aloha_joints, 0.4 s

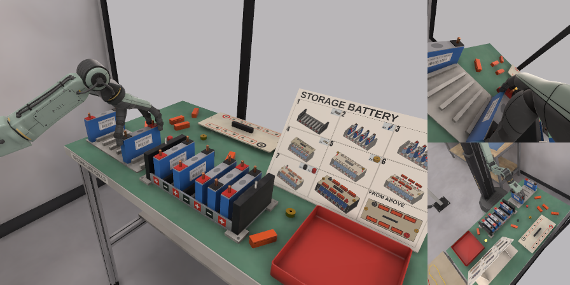R joints 19 11 108 8 -82 -20, 611 -142 949, 0 -8 -100, 100 2 0, 115, tips 21 -18 144, 27 126 147, 5 143 143, -16 128 144. Torso joints 730. Base. Camera 49 -851 1414, 71 50 -49, 58 -81 2
[0.338, 0.190, 1.877, 0.146, -1.433, -0.354, 1.00, 0.021, -0.018, 0.144, 0.027, 0.126, 0.147, 0.005, 0.143, 0.143, -0.016, 0.128, 0.144, 0.730, 0.000, 0.000, 0.000]

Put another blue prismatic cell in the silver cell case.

[0.338, 0.196, 1.893, 0.145, -1.452, -0.351, 1.00, 0.016, -0.007, 0.146, 0.026, 0.126, 0.147, 0.007, 0.127, 0.147, -0.016, 0.129, 0.144, 0.730, 0.000, 0.000, 0.000]
